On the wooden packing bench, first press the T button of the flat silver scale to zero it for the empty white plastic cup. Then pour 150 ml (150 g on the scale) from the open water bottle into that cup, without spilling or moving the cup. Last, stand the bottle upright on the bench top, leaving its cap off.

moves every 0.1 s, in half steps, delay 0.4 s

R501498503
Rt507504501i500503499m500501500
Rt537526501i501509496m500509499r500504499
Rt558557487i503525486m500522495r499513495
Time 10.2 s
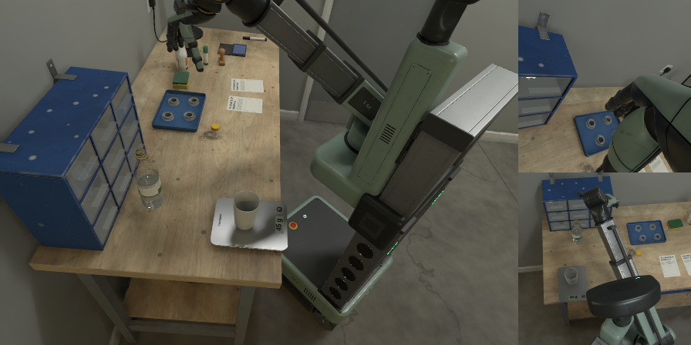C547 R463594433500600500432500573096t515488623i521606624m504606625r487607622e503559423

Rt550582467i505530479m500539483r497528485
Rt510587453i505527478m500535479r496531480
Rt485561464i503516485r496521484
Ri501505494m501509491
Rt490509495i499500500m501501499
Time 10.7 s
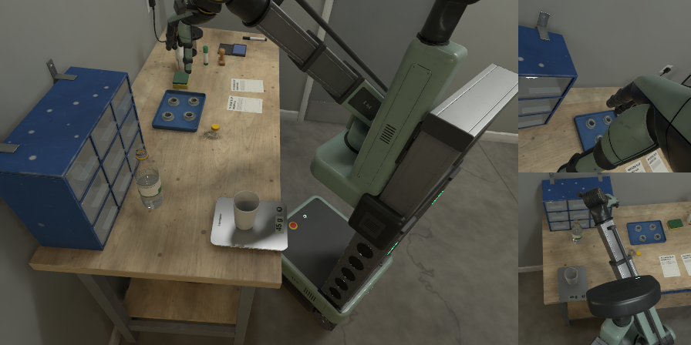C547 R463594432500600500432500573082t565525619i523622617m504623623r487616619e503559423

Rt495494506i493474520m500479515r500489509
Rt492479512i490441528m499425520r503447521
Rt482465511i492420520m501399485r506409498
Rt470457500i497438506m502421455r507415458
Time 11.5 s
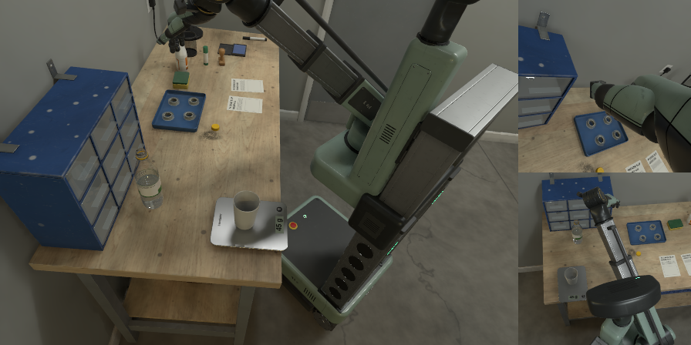C547 R463594432500600500432500573000t546575589i516572629m504559609r487566613e503559423

R512512499501498503500t497497498i501495498
R529534490503498504500
R552560476505496507500i501496499
R572582466507494508500i500497499
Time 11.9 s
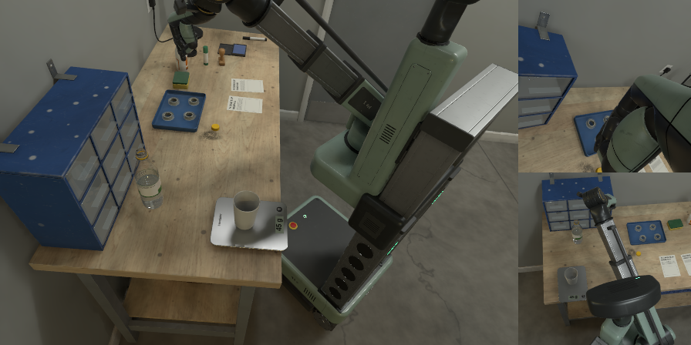C547 R463594432500600500432500573000t523547582i516552626m506543575r490540568e503558423

R582596460508492511500
R588604456508492511500i500501500
R590606457508492511500i500500501
R591608455508492511500i500499500
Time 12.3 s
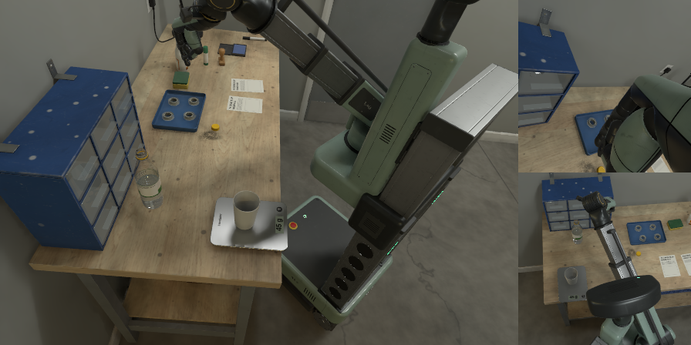C547 R467600430498600502431497572000t521544580i517548624m506544574r490540566e510566420

R593606456508490511500
R593606456508490511500i500501500
R590606457510492512500i500502501
R590608457508492511500
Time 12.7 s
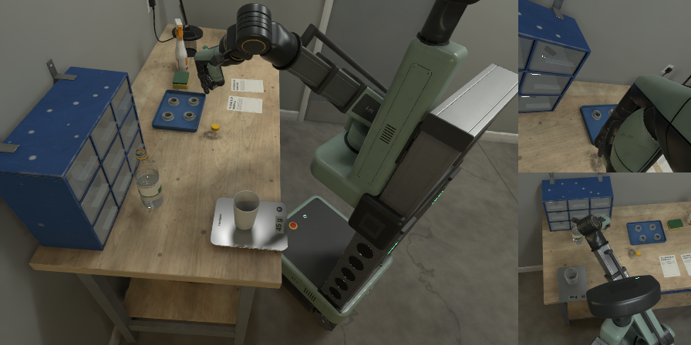C547 R482618423491599507428489569000t521544580i518547624m506544574r490540566e527584414

R589608454508492511500
R591606455508490511500
R591606455508490511500
R591606455508490511500
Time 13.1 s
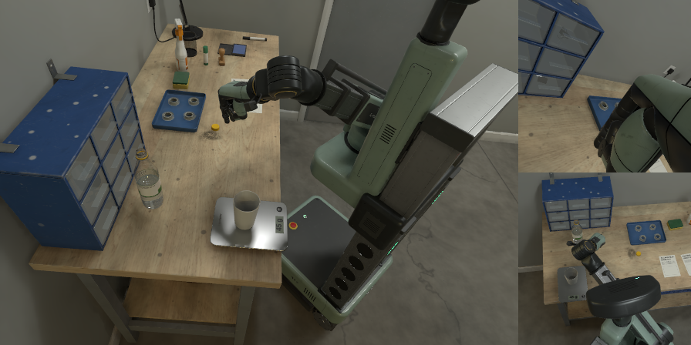C547 R495635415484598512426480564000t521544580i517548625m506544574r490540566e543601409

R588608456508490511500
R588608456508490511500
R588606456508492511500
R585602457507492508500
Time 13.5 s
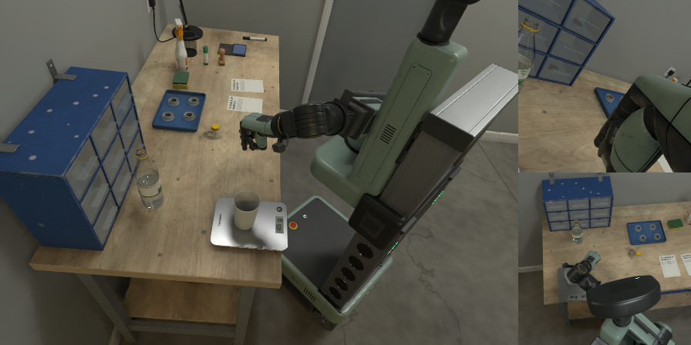C547 R509651408478596516424473559000t521544580i518548625m506544574r490540566e559618405

R579594461507492508500
R570584465506492505500
R559572471505494504500
R549558477503496504500
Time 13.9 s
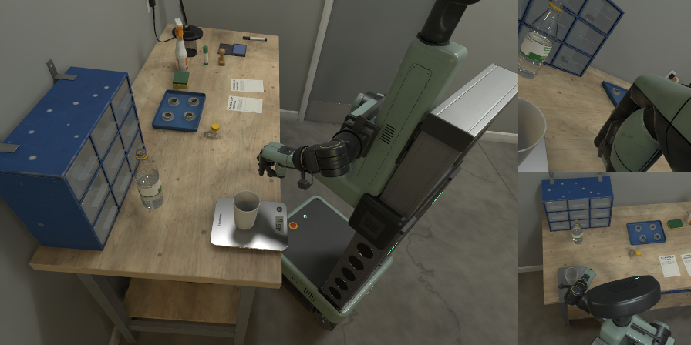C547 R522668401471594520424465554000t521544580i518548625m506544574r490540566e573634400

R535540484
R520522492502498501500
R508508497500498500500
hold
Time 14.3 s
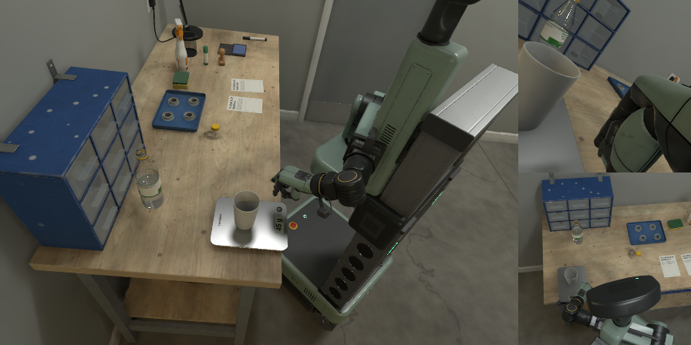C547 R531679396467592522423460550000t521544580i518548625m506544574r490540566e582646397

R501498503
hold
hold
hold
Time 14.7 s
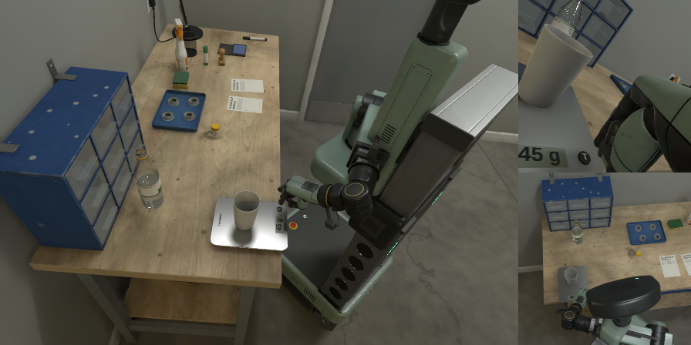C547 R534683394466591522423459549000t521544580i518548625m506544574r490540566e584648396

hold
R500496504
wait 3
R500500504
R498510504
R498520504
R497528501
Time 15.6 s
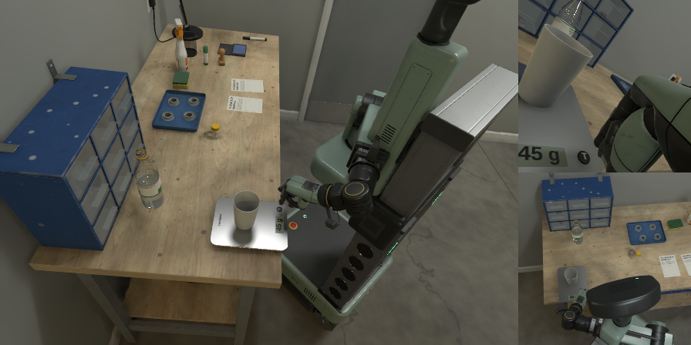C547 R534683395466591522423459549000t521544580i518548625m506544574r490540566e585648396

R499528502
R499524502
R501518503
R501512503
R496504503498500499500
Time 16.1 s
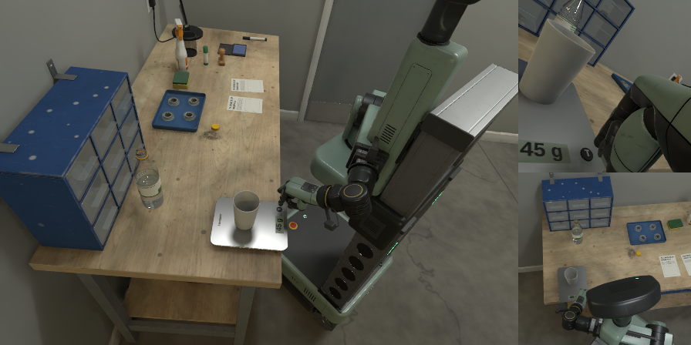C547 R534686395466591522423459549000t521544580i518548625m506544574r490540566e584651396

R481476506494502495500
R462452515486504489500
R437440525475504483500
R418442531468504480500
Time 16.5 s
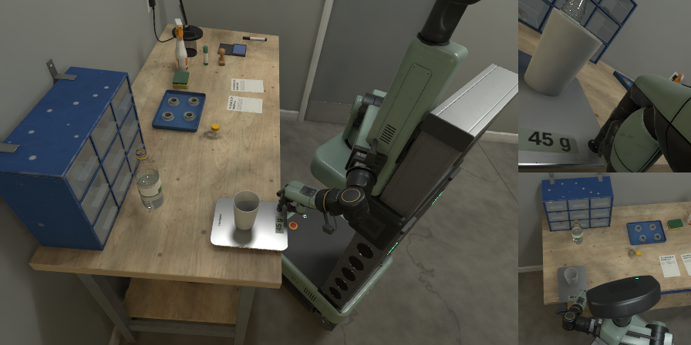C547 R534689395466591522423459549000t521544580i518548625m506544574r490540566e584653396

R410454534462502482500
R414466534465500485500
R439478526473500491500
hold
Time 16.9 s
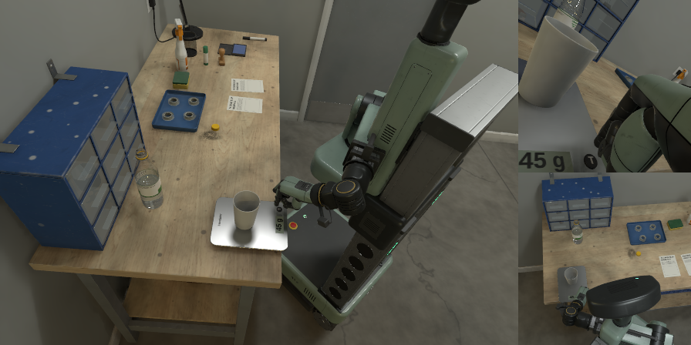C547 R528683396472595515422468553000t521544580i518548625m506544574r490540566e576644400

R487492509
hold
hold
hold
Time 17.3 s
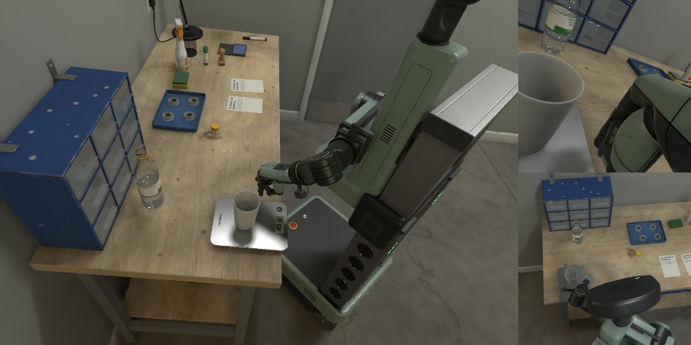C547 R516679400480598499420485558000t521544580i518548625m506544574r490540566e566637408

hold
Rt500500508i499509502m500500504r500500501
Rt498492529i499528504m499501520r499498513
Rt496468543i501545503m498522542r498511539
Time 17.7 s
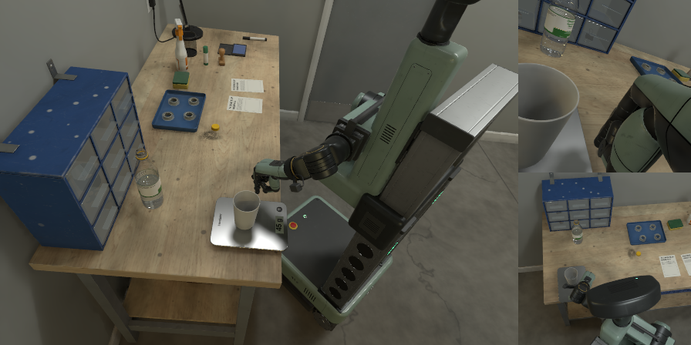C547 R515678400480598497420486558000t521544580i518548625m506544574r490540566e565637408

Rt495449533i502544499m498555544r497547553
Rt497455514i504535495m499553528r498564540
Rt498472500m500538509r499548516
Rm500518500r500526500
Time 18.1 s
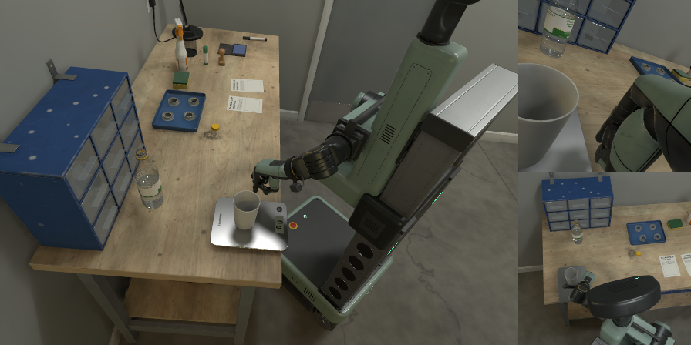C547 R516678400480598497420485558008t519536610i517571629m505546597r490538583e566637408

Ri501506498r500510498
Rm500504499
Rt500499500
Rr500501500
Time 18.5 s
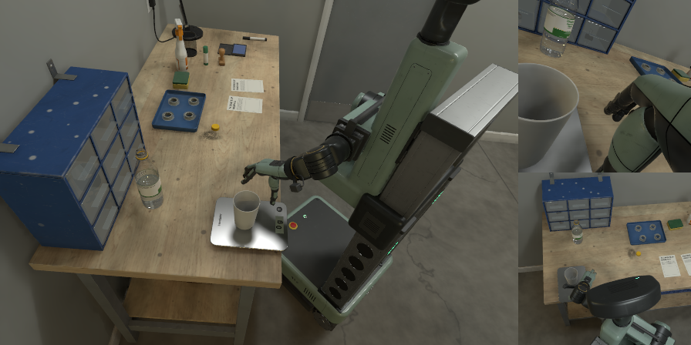C547 R516678400480598497420485558096t515489623i520602625m504604626r487603623e566637408

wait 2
R470492521496498500500t500502501i500499500m500497500r500498500
R436486540488494501500t500505501i500497500m500494500r500495500
R400480558477490502500i500498500
R383478567466486501500t500506501m500495500r500496500
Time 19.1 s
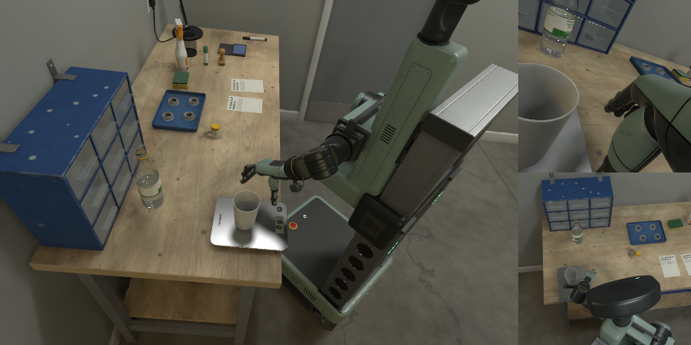C547 R516678400480598497420485558096t515488623i521603625m504607625r487607622e566637408

R381478562456484503500r500496500
R386482556451482505500r500497500
R397486548449482509500t500502501i500506498m500498500
R405488540448482510500t500515503i500498500m500494500
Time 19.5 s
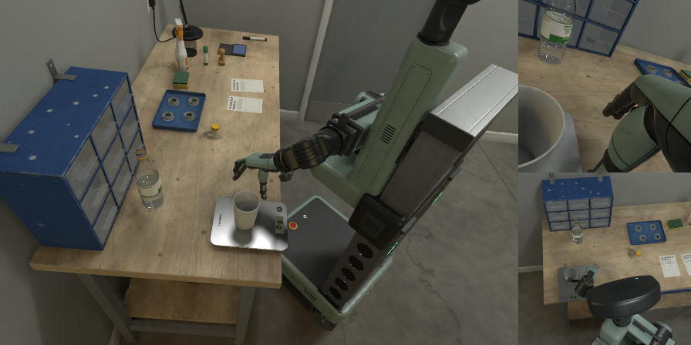C547 R504676406481597487418491556091t515493624i521596627m504600625r487602622e557635417

R412490535449482513500t500499499i501505498m500500501
R416494530448484515500t500496498i501504498m500502500
R422496527448486515500m500503500
R424498523447486517500i500505498
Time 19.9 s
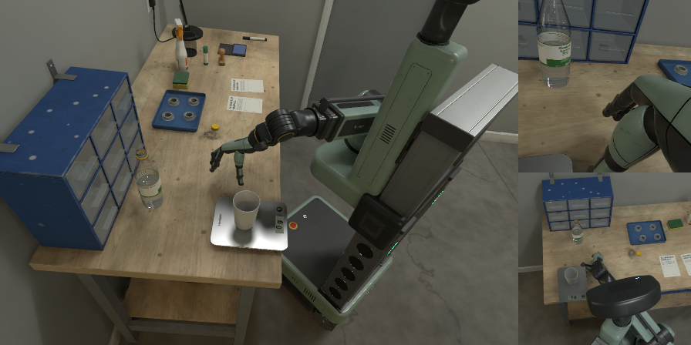C547 R487674412482590461412503548082t515499626i520595627m504597625r487599622e544634433

R427500522447488517500t500499500i500505498
R428500520448490519500
R428502520447490521500i500504498
R429502519449492522500i500506498
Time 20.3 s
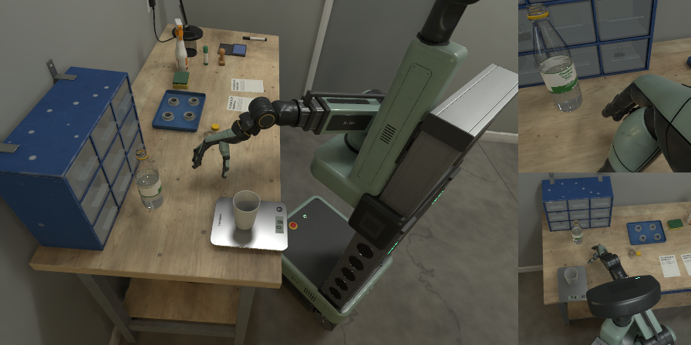C547 R474673415481573434408509537086t515495624i521595627m504598625r487599622e535638446

R429504519449492522500
R429504519451494523500
R429504519449494522500
R429504519449494522500
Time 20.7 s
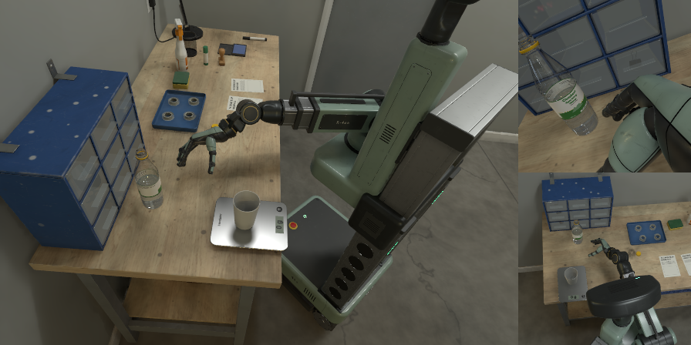C547 R463673416479551416405508529087t515495624i521596627m504598625r487599622e526647455

R430504520452494521500
R435502519455494518500
R443500521461494517500
R453498519467494513500
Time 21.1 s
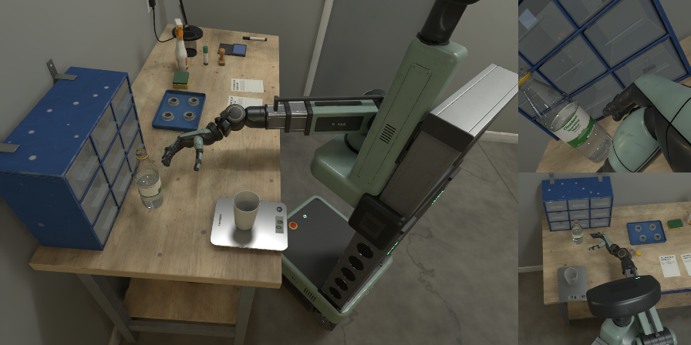C547 R453673418478528407403505524087t515495624i521596627m504598625r487599622e516658462

R468498516478496509500
R482498509
hold
hold
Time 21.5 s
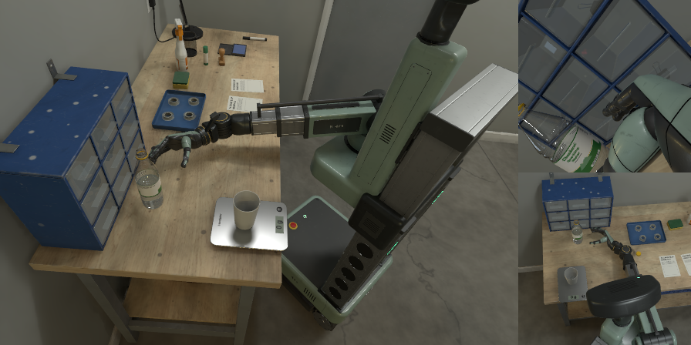C547 R443673421480504402402501520087t515495624i521596627m504598625r487599622e506669466

hold
hold
hold
hold
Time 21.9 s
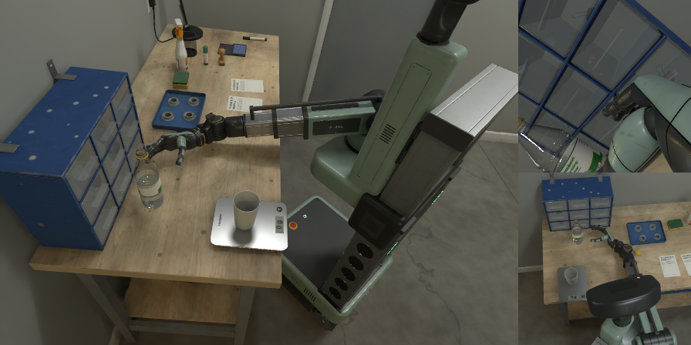C547 R442673421481500402402500519087t515495624i521596627m504598625r487599622e503671466

R502498501
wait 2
R495498478
R491498454
R486498424
R482498409
R483498403
R482498404
R484498414
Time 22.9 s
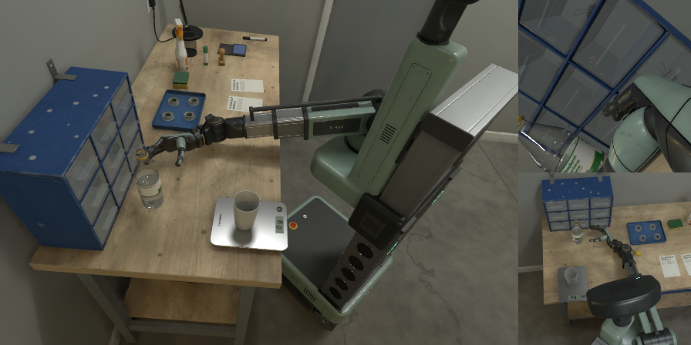C547 R441673417481500402402500519087t515495624i521596627m504598625r487599622e502671462

R487498427
R489498441
R493496454
R495496473
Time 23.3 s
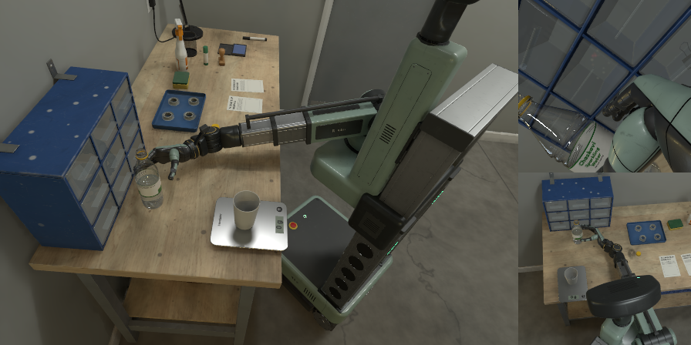C547 R438673401481500402402500519087t515495624i521596627m504598625r487599622e499672449

R498496486i501505498
Ri501505497
R500498500i501506496
hold
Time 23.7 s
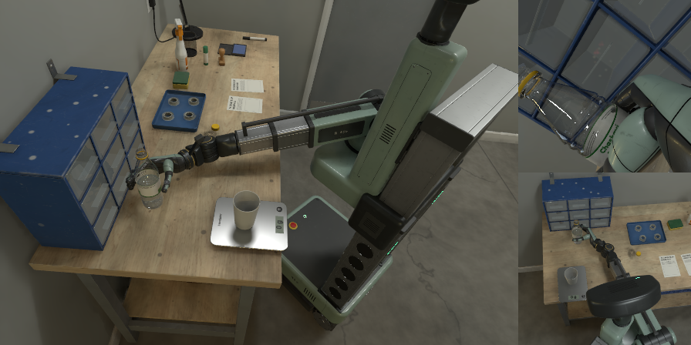C547 R436673392481500402402500519087t515495624i521597627m504598625r487599622e497672442

Ri500499500
Ri499497502
hold
R500498504i500498501
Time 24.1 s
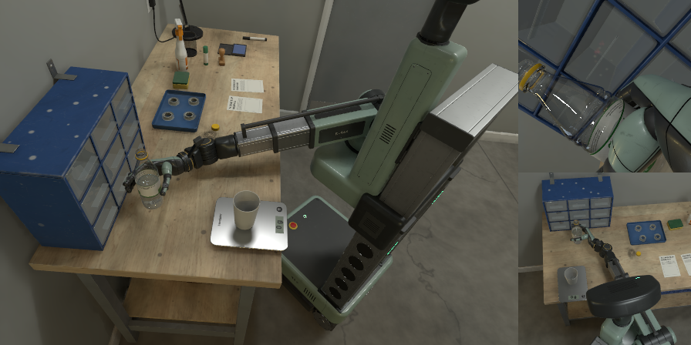C547 R436672391481500402402500519090t515495624i522602623m504598625r487599622e497671442

hold
hold
Rt502516500i500491501m500485500r500487501
Rt504530501i500482502m499485501r499482501
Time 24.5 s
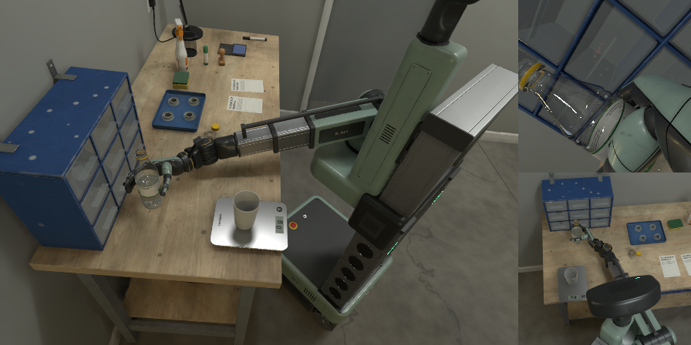C547 R436672391481500402402500519089t515495624i521599625m504598625r487599622e497672442

Rt504534501i502484502m499488502r497483501
Rt503527500i502482500m500483497r498483498
Rt502527496i502482498m500483496r500483497
Rt502533493i502482499m501484496r502484496
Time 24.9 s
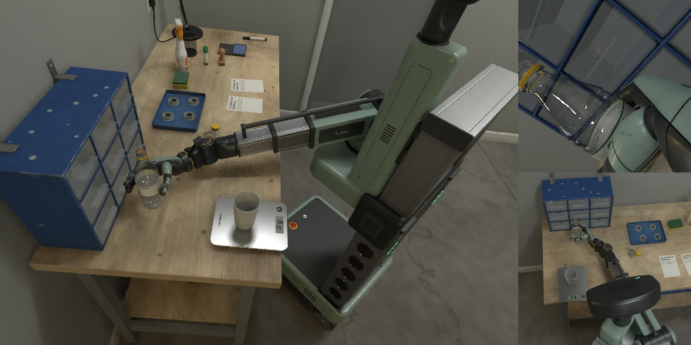C547 R436673392481500402402500519073t516504625i521593626m504590626r487592623e497672442

Ri502482498m501484494r502484496
Rm501484494r502484496
Ri500487499m501484494r502484495
Ri499489499m500485493r502484495
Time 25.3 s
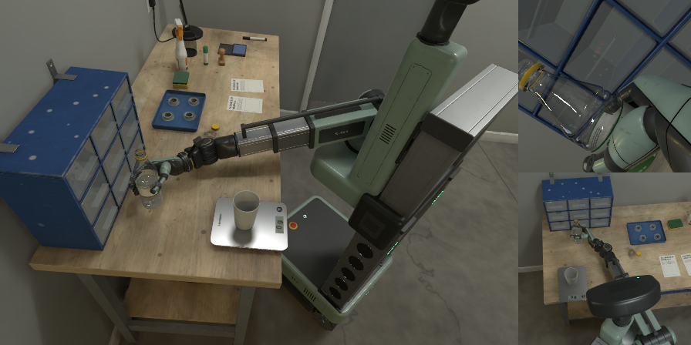C547 R436673392481500402402500519039t519522627i524580627m503573624r485575622e497672442

hold
hold
hold
hold
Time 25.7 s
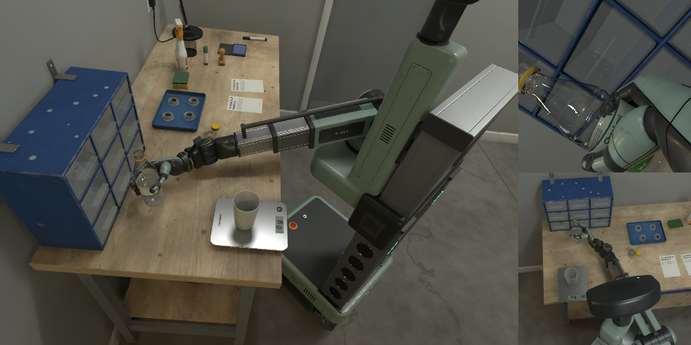C547 R436673392481500402402500519037t521522627i526579626m504570623r485571621e497672442

hold
hold
hold
R510478503506498505500
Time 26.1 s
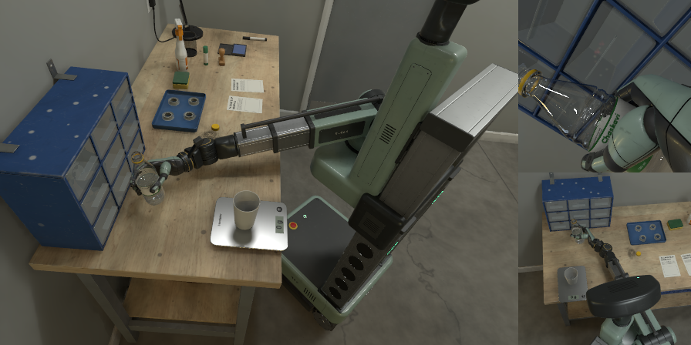C547 R436673392481500402402500519036t521522627i526579626m503568622r485569620e497672442

R522462504512496512500
R537454507521492521500
R549460508526490528500
R557472510533486534500
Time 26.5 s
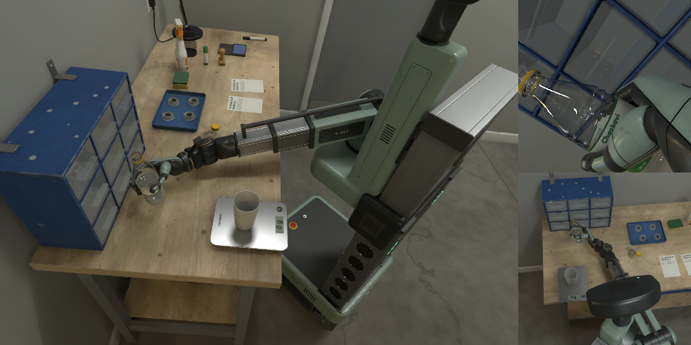C547 R436673392481500402402500519036t521522627i526579626m503568622r485569620e497671442

R562482510533486536500
R564488511535486537500
R564494511535486537500
R562498510537486538500
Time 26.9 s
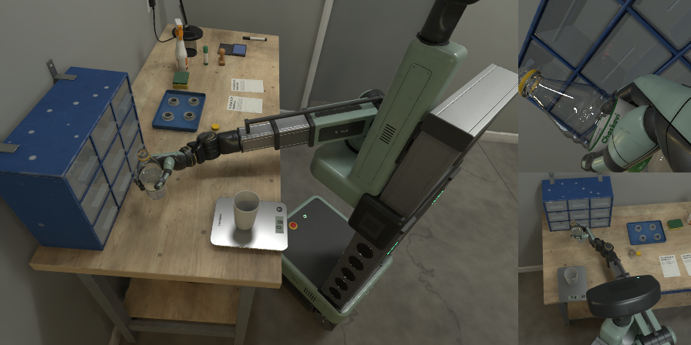C547 R441667392484508402402488515036t521522627i526579626m503568622r485569620e501666444

R562500510537484538500
R563502508537484538500
R563502508535484537500
R565502509535486537500
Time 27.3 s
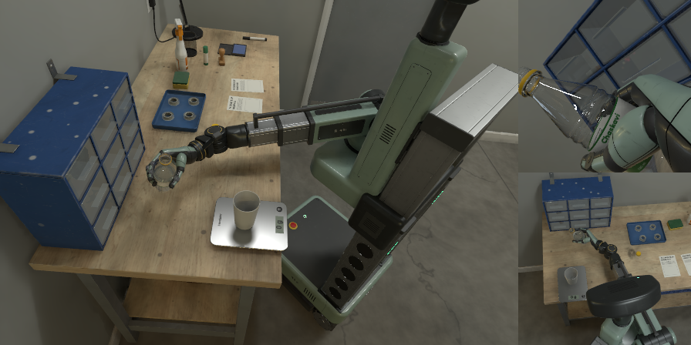C547 R452667394488526404406465502036t521522627i526579626m503568622r485568620e507663448

R565500509535486537500
R565500509537486538500
R564500506536486535500
R559500507534486535500
